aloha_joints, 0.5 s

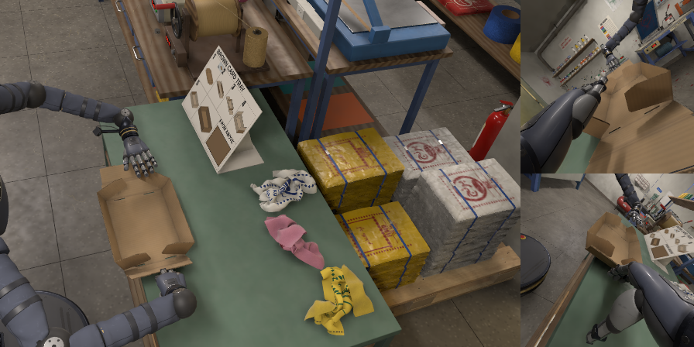R joints 42 59 -48 79 114 -77 -84, 491 -322 904, -1 14 -99, 2 99 14, 96, tips 15 -13 123, 21 106 124, 4 106 125, -12 107 122, -28 105 102. L joints 44 48 -61 71 143 -63 -100, 523 180 891, 4 -58 -82, -7 81 -58, 28, tips 55 -104 74, 27 -140 101, 4 -154 102, -18 -145 98, -40 -124 85. Torso joints 749. Base. Camera 313 -1116 2270, 33 62 -72, 93 -36 11
[0.763, 0.837, -1.070, 1.244, 2.491, -1.096, -1.739, 0.29, 0.055, -0.104, 0.074, 0.027, -0.140, 0.101, 0.004, -0.154, 0.102, -0.018, -0.145, 0.098, -0.040, -0.124, 0.085, 0.727, 1.034, -0.841, 1.380, 1.983, -1.336, -1.475, 1.00, 0.015, -0.013, 0.123, 0.021, 0.106, 0.124, 0.004, 0.106, 0.125, -0.012, 0.107, 0.122, -0.028, 0.105, 0.102, 0.749, 0.000, 0.000, 0.000]

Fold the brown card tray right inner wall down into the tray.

[0.779, 0.817, -1.104, 1.230, 2.478, -1.091, -1.622, 0.30, 0.056, -0.104, 0.074, 0.027, -0.143, 0.097, 0.004, -0.154, 0.102, -0.018, -0.145, 0.098, -0.040, -0.124, 0.084, 0.727, 1.034, -0.841, 1.380, 1.983, -1.336, -1.475, 1.00, 0.015, -0.012, 0.123, 0.021, 0.107, 0.123, 0.004, 0.107, 0.126, -0.012, 0.106, 0.122, -0.028, 0.105, 0.102, 0.749, 0.000, 0.000, 0.000]
